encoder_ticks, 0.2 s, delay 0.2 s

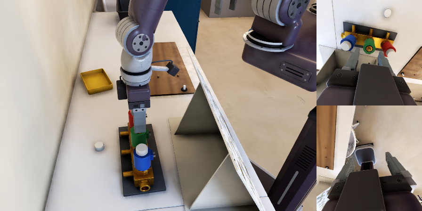R joints -6 29 13 102 0 36 6, 453 -145 217, 0 0 -100, 0 -100 0, 94. L joints 76 31 25 98 1 26 -16, 157 559 146, 0 0 -100, 87 -49 0, 56. Torso joints 780. Base. Camera -235 828 571, 59 -51 -63, -64 -77 2
1978,2372,2196,3213,2048,2459,2117,94,2907,2402,2332,3165,2054,2342,1871,56,780,0,0,2048

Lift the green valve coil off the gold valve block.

1978,2372,2196,3213,2048,2459,2118,94,2908,2451,2351,3140,2055,2300,1870,56,780,0,0,2048
